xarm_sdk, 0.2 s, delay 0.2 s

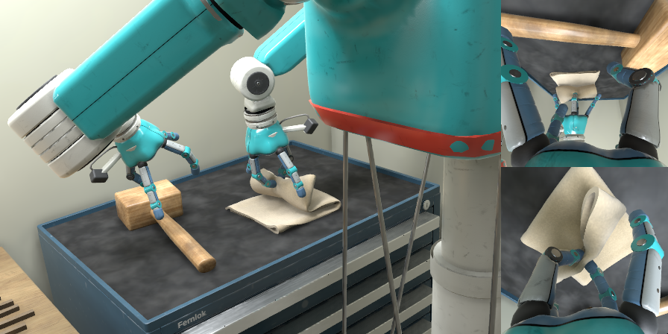R 444 -3 65, -1 -16 -99, 2 99 -16, 3, tips 0 -9 120, 75 0 122, 0 7 118, -85 0 118. L 482 200 126, 0 -54 -84, 74 57 -37, 79, tips 0 46 123, 96 0 108, 0 -46 123, -97 0 108. Camera -422 676 516, 76 -55 -35, -61 -79 -8
right.set_servo_cartesian([443.7, -3.3, 65.1, -170.6, -0.3, 178.6])
right.set_gripper_position(18)
right.move_thumb(0.0, -9.3, 120.4)
right.move_index(75.4, 0.0, 121.7)
right.move_middle(0.0, 6.8, 118.3)
right.move_ring(-84.6, 0.0, 117.8)
left.set_servo_cartesian([481.6, 200.3, 126.4, -156.2, 23.4, 137.6])
left.set_gripper_position(536)
left.move_thumb(0.0, 46.5, 123.2)
left.move_index(96.3, 0.0, 108.4)
left.move_middle(0.0, -46.4, 123.5)
left.move_ring(-96.8, 0.0, 107.8)

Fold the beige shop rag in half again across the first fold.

right.set_servo_cartesian([444.3, 18.9, 37.4, -173.3, 0.1, 178.6])
right.set_gripper_position(0)
right.move_thumb(0.0, 16.5, 98.5)
right.move_index(76.2, 0.0, 121.8)
right.move_middle(0.0, -24.7, 87.9)
right.move_ring(-84.9, 0.0, 117.8)
left.set_servo_cartesian([481.4, 200.2, 126.5, -156.2, 23.4, 137.6])
left.set_gripper_position(540)
left.move_thumb(0.0, 46.8, 123.3)
left.move_index(95.8, 0.0, 108.1)
left.move_middle(0.0, -46.7, 123.5)
left.move_ring(-97.3, 0.0, 108.3)
